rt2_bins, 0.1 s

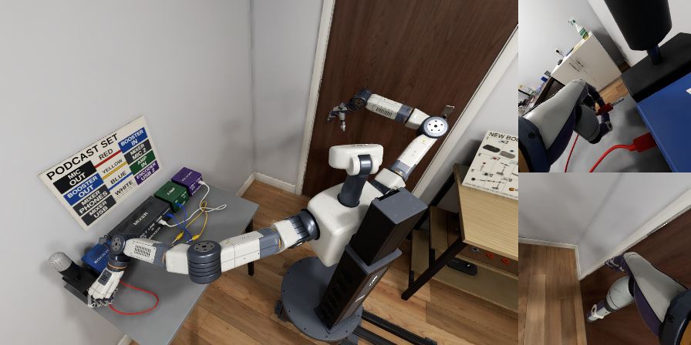R 517 -341 232, 0 0 -100, 100 0 0, 96, tips 15 -12 123, 21 106 124, 4 106 125, -13 107 122, -28 104 102. L 196 898 35, -13 19 -97, 58 -78 -23, 1, tips 18 -35 105, 18 -58 107, 7 -45 63, -10 -42 56, -22 -42 51. Base. Camera -331 564 939, 66 -33 -68, -45 -89 0

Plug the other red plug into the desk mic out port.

0 128 128 128 128 128 128 0 128 128 128 128 128 128 128 128 128 128 128 128 128 128 128 129 129 128 128 128 128 255 128 128 128 128 128 128 128 128 128 128 128 128 128 128 128 128 128 128
